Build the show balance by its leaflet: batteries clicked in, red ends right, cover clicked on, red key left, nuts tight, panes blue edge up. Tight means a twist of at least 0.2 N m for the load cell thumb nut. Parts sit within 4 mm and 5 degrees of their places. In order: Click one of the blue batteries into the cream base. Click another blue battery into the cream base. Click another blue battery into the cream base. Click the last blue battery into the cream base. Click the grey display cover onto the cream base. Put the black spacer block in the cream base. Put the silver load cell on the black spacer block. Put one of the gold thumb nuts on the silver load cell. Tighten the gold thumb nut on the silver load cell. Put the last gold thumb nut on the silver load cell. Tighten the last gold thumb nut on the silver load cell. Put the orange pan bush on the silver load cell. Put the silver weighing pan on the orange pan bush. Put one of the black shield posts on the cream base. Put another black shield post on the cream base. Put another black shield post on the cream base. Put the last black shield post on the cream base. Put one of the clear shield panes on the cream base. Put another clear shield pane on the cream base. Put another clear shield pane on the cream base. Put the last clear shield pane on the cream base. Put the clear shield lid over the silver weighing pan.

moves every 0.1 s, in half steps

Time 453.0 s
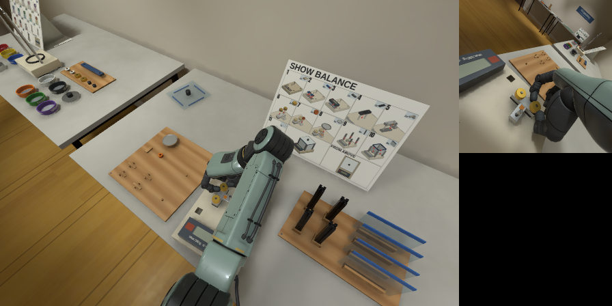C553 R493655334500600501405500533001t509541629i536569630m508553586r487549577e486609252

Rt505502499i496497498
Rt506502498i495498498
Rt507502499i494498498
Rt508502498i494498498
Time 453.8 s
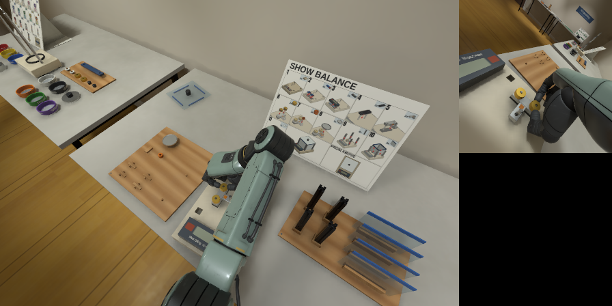C553 R494654334500600501405500533008t520536630i524574631m508553586r487549577e486609252

Rt502498499i499503499
Rt502497499i500505499
Rt499498499i503503500
R498500499t493500500i507501501
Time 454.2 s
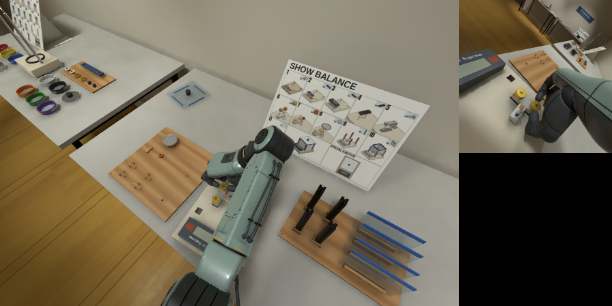C553 R493655334500600500405500533014t522533629i525578630m508553586r487549577e486609252

Rt488502500i512497500
Rt487504500i512495500
Rt492505500i507494500
Rt498506500i500494500
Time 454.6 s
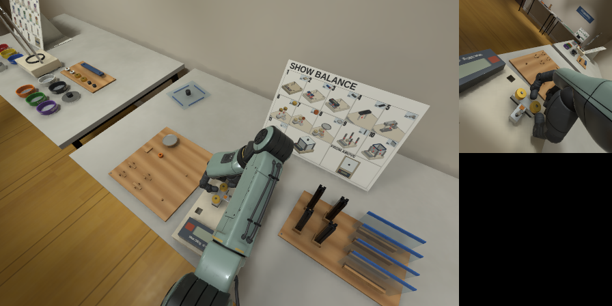C553 R493655334500600501405500533008t508536629i538574631m508553586r487549577e486609252

Rt503507499i496493498
Rt505507499i495493498
Rt505504499i497496498
Rt506503499i497497499
